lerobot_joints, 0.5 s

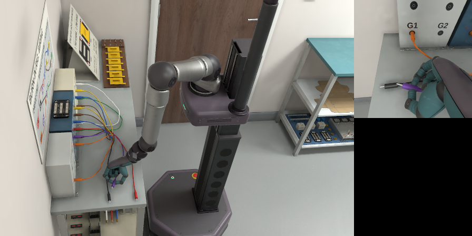R joints -44 68 -5 109 27 -41 51, 471 287 29, 17 49 -85, 92 -39 -4, 1, tips 18 34 106, 19 56 108, 7 45 63, -10 43 56, -22 42 51. Torso joints 857. Base. Camera 494 1208 1295, -20 -70 -68, -98 17 11
{"j1.pos": -43.6, "j2.pos": 68.1, "j3.pos": -4.5, "j4.pos": 109.2, "j5.pos": 26.5, "j6.pos": -40.5, "j7.pos": 50.9, "grip.pos": 1, "thumb_x.pos": 17.8, "thumb_y.pos": 34.4, "thumb_z.pos": 106.1, "index_x.pos": 18.9, "index_y.pos": 56.0, "index_z.pos": 107.8, "middle_x.pos": 6.6, "middle_y.pos": 45.0, "middle_z.pos": 62.7, "ring_x.pos": -9.9, "ring_y.pos": 42.5, "ring_z.pos": 56.1, "little_x.pos": -22.2, "little_y.pos": 42.0, "little_z.pos": 50.9, "t1.pos": 857.2, "forward.pos": 0.0, "left.pos": 0.0, "turn_left.pos": 0.0}

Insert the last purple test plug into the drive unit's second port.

{"j1.pos": -47.4, "j2.pos": 64.6, "j3.pos": -9.4, "j4.pos": 107.8, "j5.pos": 57.7, "j6.pos": -30.8, "j7.pos": 46.4, "grip.pos": 0, "thumb_x.pos": 18.0, "thumb_y.pos": 38.7, "thumb_z.pos": 104.1, "index_x.pos": 19.6, "index_y.pos": 51.7, "index_z.pos": 105.6, "middle_x.pos": 6.6, "middle_y.pos": 44.9, "middle_z.pos": 62.2, "ring_x.pos": -10.1, "ring_y.pos": 42.3, "ring_z.pos": 56.3, "little_x.pos": -21.7, "little_y.pos": 41.4, "little_z.pos": 51.0, "t1.pos": 858.5, "forward.pos": 0.0, "left.pos": 0.0, "turn_left.pos": 0.0}
